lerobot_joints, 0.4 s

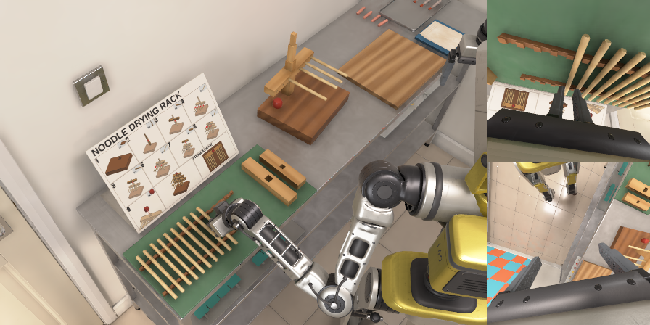R joints 117 5 -68 81 -64 115 -92, 340 29 445, 0 0 -100, 0 100 0, 110. L joints -37 6 80 119 43 -77 -4, 74 613 65, 33 47 -82, -82 57 -1, 17. Torso joints 477. Base. Camera -570 426 1253, 58 10 -81, 17 -99 0
{"right_j1.pos": 116.9, "right_j2.pos": 4.5, "right_j3.pos": -68.3, "right_j4.pos": 81.2, "right_j5.pos": -64.3, "right_j6.pos": 115.3, "right_j7.pos": -92.2, "right_grip.pos": 100, "left_j1.pos": -36.7, "left_j2.pos": 6.0, "left_j3.pos": 79.7, "left_j4.pos": 119.4, "left_j5.pos": 43.3, "left_j6.pos": -76.6, "left_j7.pos": -3.9, "left_grip.pos": 15, "t1.pos": 477.2, "forward.pos": 0.0, "left.pos": 0.0, "turn_left.pos": 0.0}

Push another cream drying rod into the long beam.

{"right_j1.pos": 117.0, "right_j2.pos": 4.5, "right_j3.pos": -68.3, "right_j4.pos": 81.2, "right_j5.pos": -64.4, "right_j6.pos": 115.3, "right_j7.pos": -92.2, "right_grip.pos": 100, "left_j1.pos": -36.3, "left_j2.pos": 5.4, "left_j3.pos": 78.5, "left_j4.pos": 118.3, "left_j5.pos": 42.0, "left_j6.pos": -75.1, "left_j7.pos": -4.7, "left_grip.pos": 15, "t1.pos": 477.2, "forward.pos": 0.0, "left.pos": 0.0, "turn_left.pos": 0.0}
